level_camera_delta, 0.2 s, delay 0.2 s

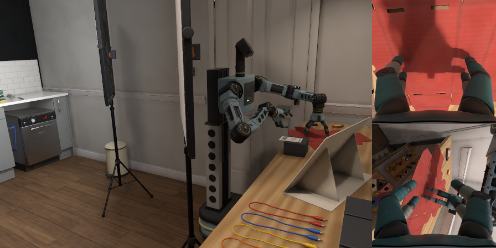R 632 463 1781, 75 49 46, 41 -87 25, 63, tips 19 -40 131, 19 39 131, -19 39 131, -19 -39 131. L 817 545 1750, -1 100 0, 98 1 -20, 112, tips 18 67 131, 19 -66 131, -19 -67 131, -19 66 131. Base. Camera 1392, -1 25 97, 100 4 0

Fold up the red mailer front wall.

R512554563501511498501t500500500i500500500m500500500r500500500 L525504497500493500500t500500500i500499500m500499500r500500500 B500500500
